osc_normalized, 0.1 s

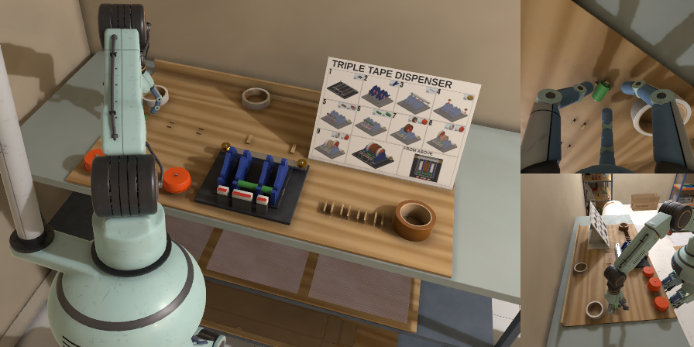R 535 300 33, 0 0 -100, 100 4 0, 48, tips 0 -32 146, 28 16 146, -28 16 146. Base. Camera -612 -445 1035, 69 21 -69, 32 -95 3

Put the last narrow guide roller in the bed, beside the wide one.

[-0.003, 0.005, -0.011, 0.000, 0.000, 0.000, 0.32, 0.000, 0.000, 0.000, 0.000, 0.000, 0.000, 0.000, 0.000, 0.000, 0.000, 0.000, 0.000]
